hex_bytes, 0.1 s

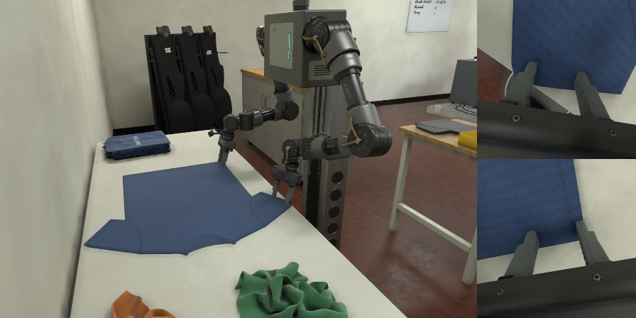R -99 629 1577, -25 97 -9, -33 0 94, 50. L 152 626 1173, -24 97 -9, -74 -12 66, 50. Base. Camera 1446, -1 36 93, 100 2 0

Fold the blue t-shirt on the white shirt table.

7FF7FF80C8008008008C67FE8008078008008008A9800800800
